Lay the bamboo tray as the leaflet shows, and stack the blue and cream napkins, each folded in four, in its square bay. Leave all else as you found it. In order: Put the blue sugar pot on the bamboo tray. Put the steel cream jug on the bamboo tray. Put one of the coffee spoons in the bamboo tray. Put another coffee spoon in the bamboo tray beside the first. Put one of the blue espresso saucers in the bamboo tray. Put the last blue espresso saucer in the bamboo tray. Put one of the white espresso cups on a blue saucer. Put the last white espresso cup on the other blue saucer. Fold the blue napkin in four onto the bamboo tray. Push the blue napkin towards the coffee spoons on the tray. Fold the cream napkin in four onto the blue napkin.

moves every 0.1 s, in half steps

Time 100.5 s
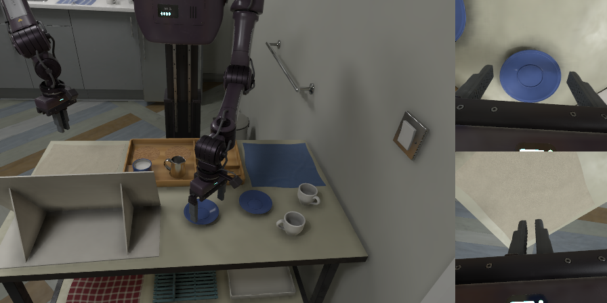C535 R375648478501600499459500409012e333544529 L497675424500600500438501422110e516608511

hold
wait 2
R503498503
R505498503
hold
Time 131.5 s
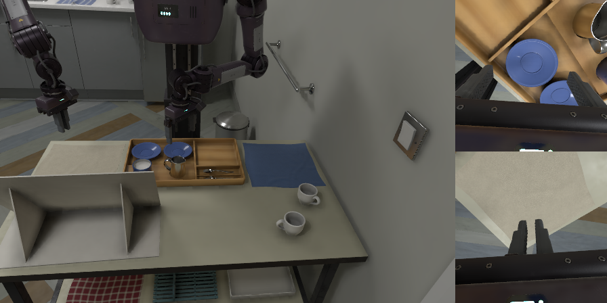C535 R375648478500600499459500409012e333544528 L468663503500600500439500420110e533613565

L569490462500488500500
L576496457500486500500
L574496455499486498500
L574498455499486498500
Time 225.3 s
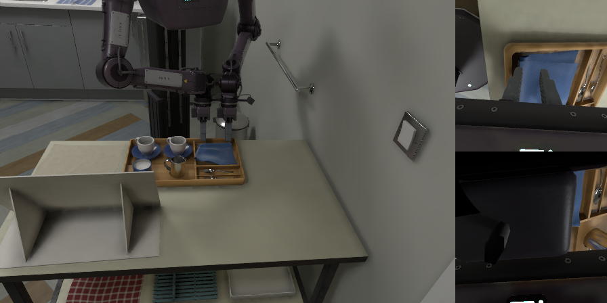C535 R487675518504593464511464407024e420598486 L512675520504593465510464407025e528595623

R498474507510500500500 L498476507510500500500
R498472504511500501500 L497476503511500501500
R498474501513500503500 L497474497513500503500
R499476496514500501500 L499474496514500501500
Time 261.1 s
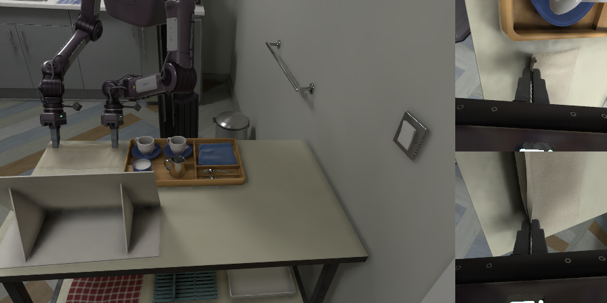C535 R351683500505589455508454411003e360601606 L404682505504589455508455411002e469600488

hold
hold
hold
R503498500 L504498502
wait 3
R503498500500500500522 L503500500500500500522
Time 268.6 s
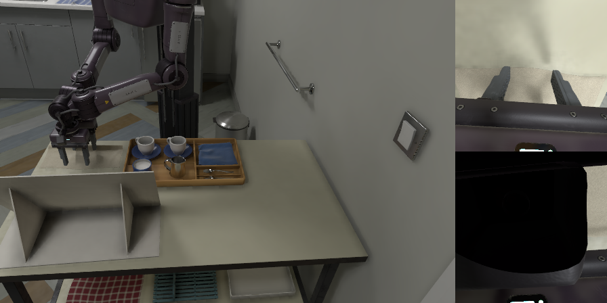C535 R378682498500600499400500490061e383606587 L381680474500600500400500491060e461605509

R500508513 L500514513
R499504518 L499510518
R498502520 L499508521
R497502518 L501506520
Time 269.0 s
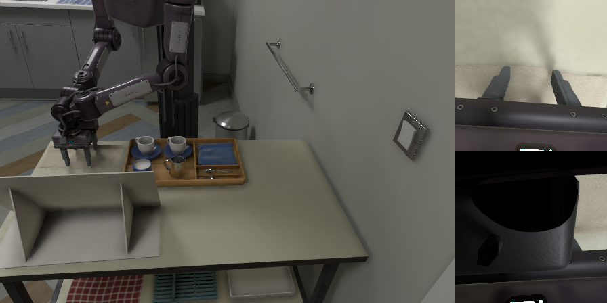C535 R378684501500600499400500490061e383606589 L381683477500600500400500491060e461605509

R500502516 L500504516
R500502513 L500502513
R499500511 L499502511
R499500508 L499502511
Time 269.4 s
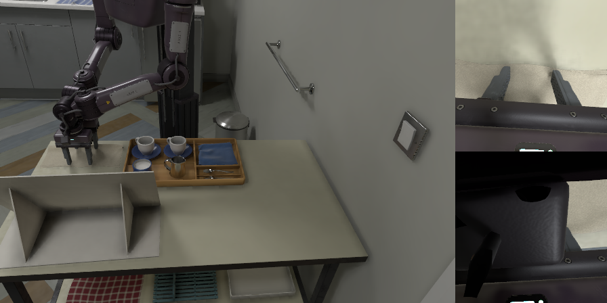C535 R378684504500600499400500490061e384606592 L380684480500600500400500491060e462605509

R501500507 L499500508
R502498506 L501498507
R501498504
hold
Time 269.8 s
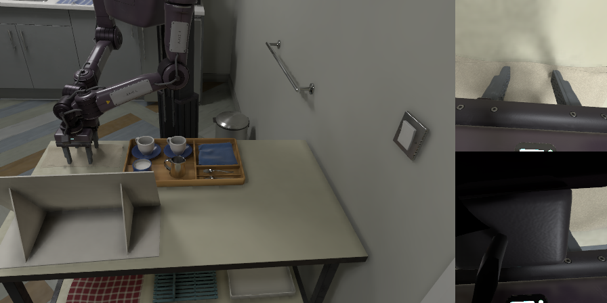C535 R378684505500600499400500490061e384606593 L380684481500600500400500491060e462605509

L501500502
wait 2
R501500502
R503504503 L498502501
R504508502 L498508501
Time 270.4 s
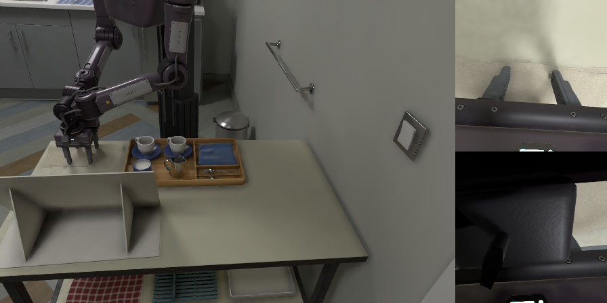C535 R378685506500600499400500490061e384606593 L380685481500600500400500491060e462605509

R504508502 L500508503
R501506502 L501504502
R501506502 L501506502
hold
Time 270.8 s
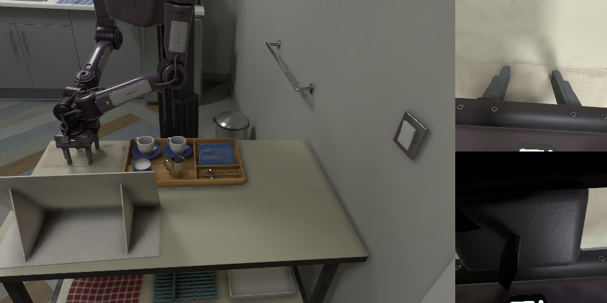C535 R378686505500600499400500490060e384606592 L380685481500600499400500491060e461605509

hold
L501504502
hold
R501504504500500500490 L501504502500500500490
R501504504500500500490 L501504502500500500490
R501504504500500500490 L501504502500500500490
hold
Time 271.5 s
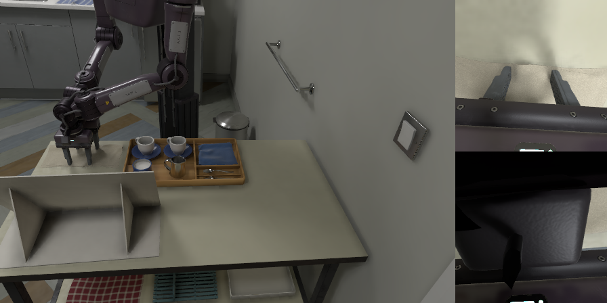C535 R378686505500600499400500490060e384606592 L380685481500600499400500491051e461605509

hold
hold
R500506503500500500492 L504506502501500502492
hold
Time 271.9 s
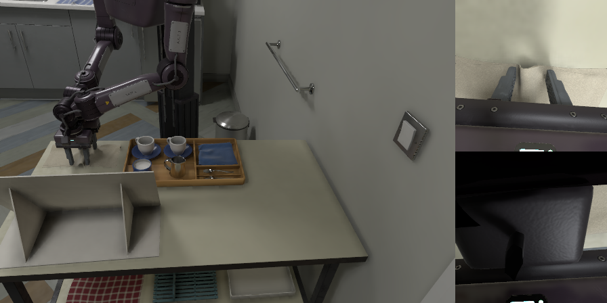C535 R378686505500600499400500490044e384606592 L380685481500600499400500491044e461605509

R501504504 L503504503
hold
R501506504503500500492 L503506503500500500493
hold
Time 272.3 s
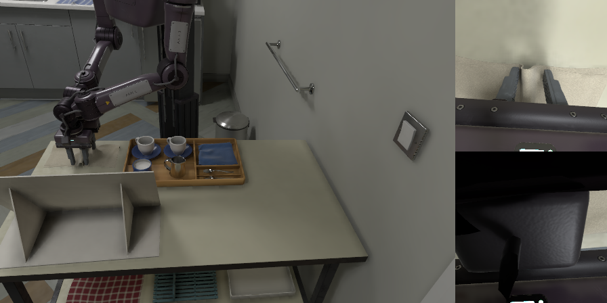C535 R378686505500600499400500490035e384606592 L380685481500600499400500491035e461605509

L501504502
R501504504
R501504504500500500493 L501504502500500500492
hold
R501506504
L504506502
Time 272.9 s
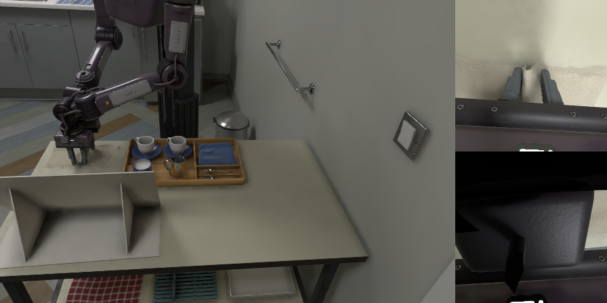C535 R378686505500600499400500491028e384606592 L380685481500600499400500491027e461605509

R500506503500500500491 L504506502502500499492
hold
R501504504500500500503 L501504502500500500500
hold
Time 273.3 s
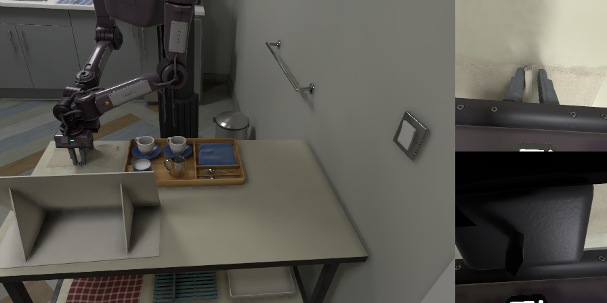C535 R378686505500600499400500491019e384606592 L380685481500600500400500490019e461605509

R501506504500500500494 L503506503500500500493
hold
L504504502
hold
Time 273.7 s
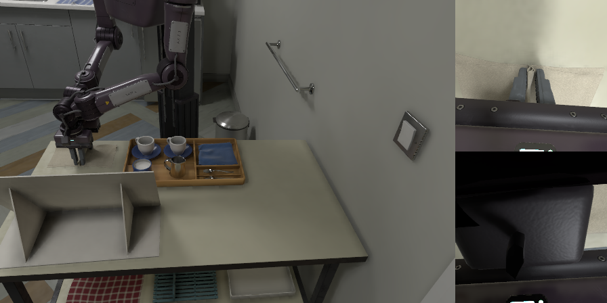C535 R378686505500600499400500491014e384606592 L380685481500600499400500490013e461605509

R501504504503498500493 L503506503500500500494
R501504504503498500493 L503506503500500500494
R500506503500500500500
hold
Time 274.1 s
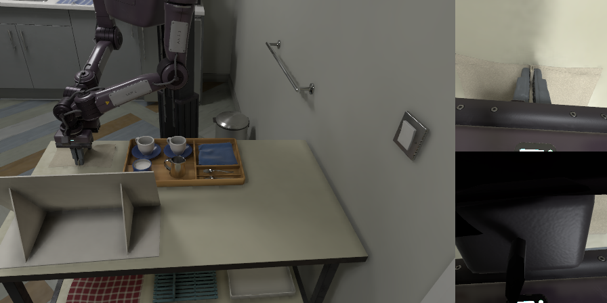C535 R378686505500600499400500490004e384606592 L380685481500600499400500490005e461605509

L504504502
hold
hold
L503506500
R501504504
hold
hold
R500506503 L503504500
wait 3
L501506502
R501504504
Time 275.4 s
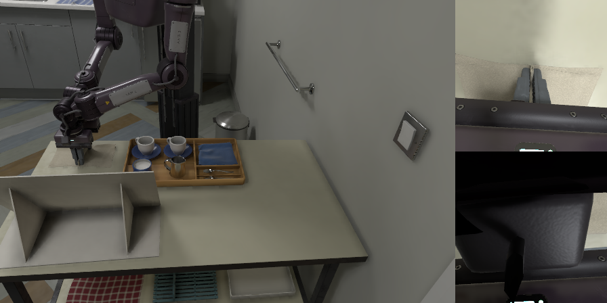C535 R378686505500600499400500490004e384606592 L380685481500600499400500490005e461605509

hold
R500506503 L503504500
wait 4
R501504504 L503506500
hold
hold
R501506504 L504504502
hold
hold
L501506502
hold
hold
L503504500
hold
hold
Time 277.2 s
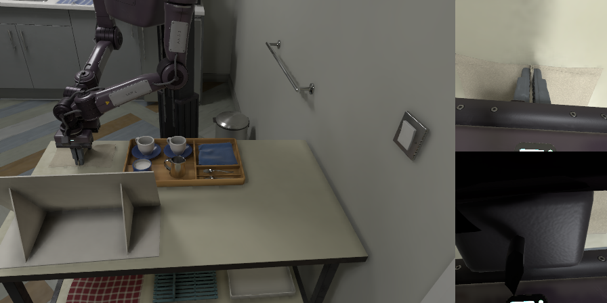C535 R378686505500600499400500490004e384606592 L380685481500600499400500490004e461605509

hold
R501504504
L503506500
R500506503
hold
L503504500
hold
hold
L503506503
R501504504
L503506500
hold
R501506504 L504504502
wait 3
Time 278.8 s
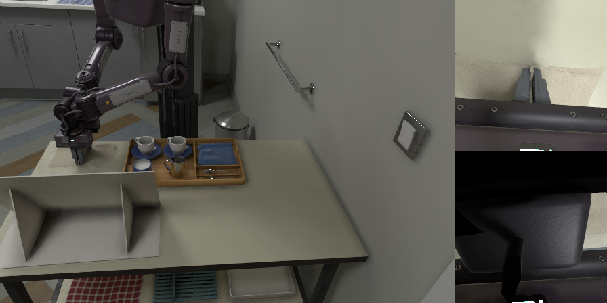C535 R378686505500600499400500490004e384606592 L380685481500600499400500490004e461605509

L501506502
hold
hold
R500506503500500500497 L503506500500500500497
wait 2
R501506504500500500504 L503506500502500499504
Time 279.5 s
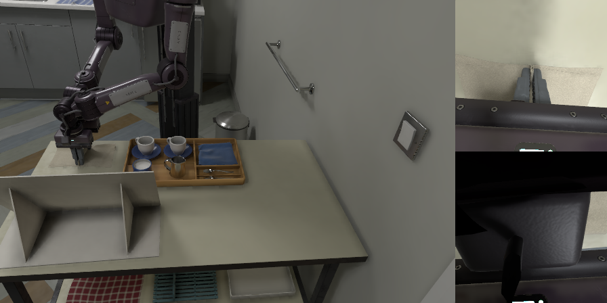C535 R378686505500600499400500490003e384606592 L380685481500600499400500490003e461605509

R501506504500500500504
L501506502500500500504
hold
hold
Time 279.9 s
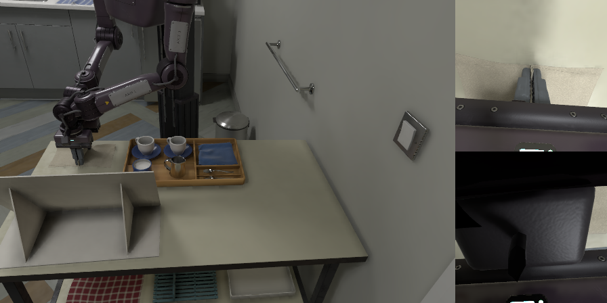C535 R378686505500600499400499490003e384606592 L380685481500600500400500490003e461605509

hold
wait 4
Re515500493
Re525498490
Re524498488 L504506502
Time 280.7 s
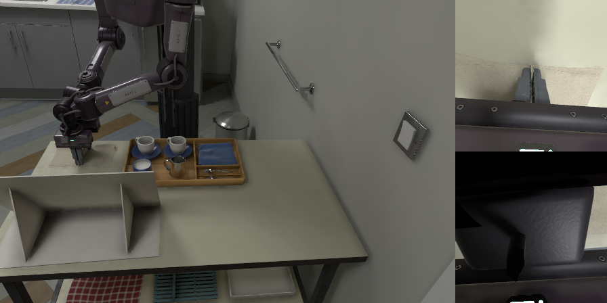C535 R378686505500600499400500490003e387606592 L380685481500600500400500490003e461605509

Re523498487
R501504504e520498486
R501504504501502502500e512500490 L503504500500502500500
R501502502e503500495 L501502502500504500500
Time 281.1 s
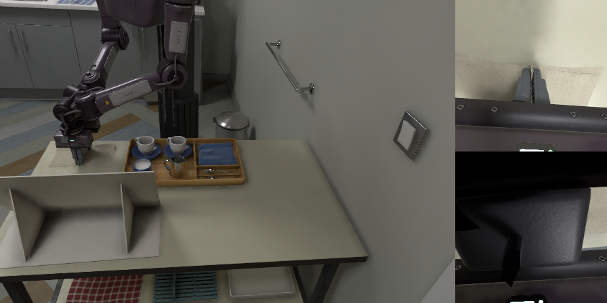C535 R378686505499600499400499491003e391605590 L380685481500600500400500491003e461605509

R501496502 L501498502
R501492504 L501492502
R501486504 L501486502
R501482504 L501480502
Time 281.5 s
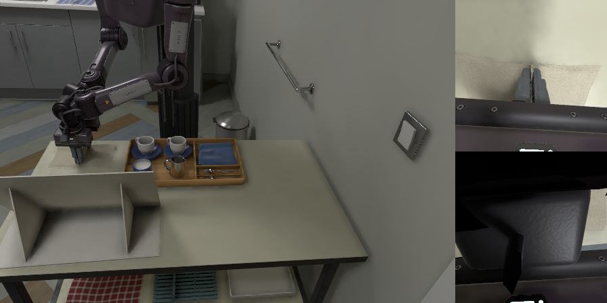C535 R378684505499600499400499491003e390606590 L380683481500600500400500492003e461605509

R499480506 L501478502
R501478504 L501476502
R501476502 L503474500
R501474502 L503472500
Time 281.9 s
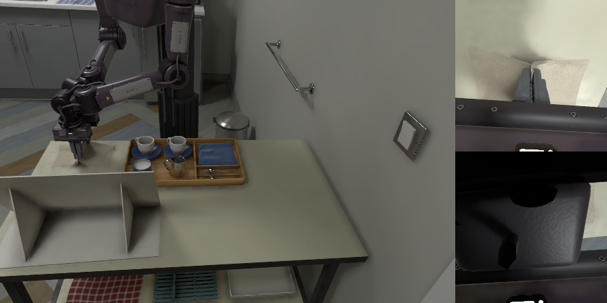C535 R378678505499600499400499491003e388606592 L380678481500600500400500492003e462606511

R501472502 L500470500
R501468502 L498470501
R501468502 L501468502500500503500
R500468503500502503500 L501468502
